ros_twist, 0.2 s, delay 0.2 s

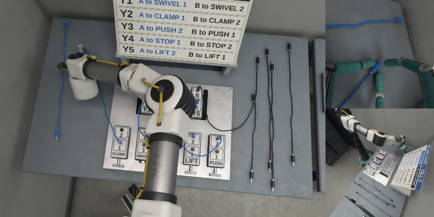R 726 -441 23, 66 -28 -69, -2 -93 36, 21, tips 0 -18 199, 14 8 199, -14 8 199. Base. Camera 148 -366 1083, 19 -15 -97, -64 -77 -1

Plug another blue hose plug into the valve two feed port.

twist: {linear: {x: -0.006, y: 0.002, z: -0.012}, angular: {x: 0.00, y: 0.00, z: 0.00}}
gripper: {position: 0.012}
thumb: {thumb_x: 0.000, thumb_y: 0.016, thumb_z: -0.004}
index: {index_x: -0.010, index_y: -0.010, index_z: -0.003}
middle: {middle_x: 0.009, middle_y: -0.010, middle_z: -0.002}
cmd_vel: {linear: {x: 0.000, y: 0.000}, angular: {z: 0.00}}
